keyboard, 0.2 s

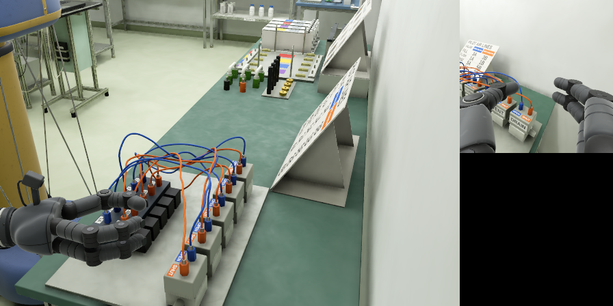R -141 411 515, 99 0 14, 14 -14 -98, 64, tips 0 -45 173, 15 42 174, -15 42 174. Camera 622, 1 49 87, 100 -2 0

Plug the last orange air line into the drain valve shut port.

> a1 r29 s1 z7 index 0 4 1 middle 0 4 2
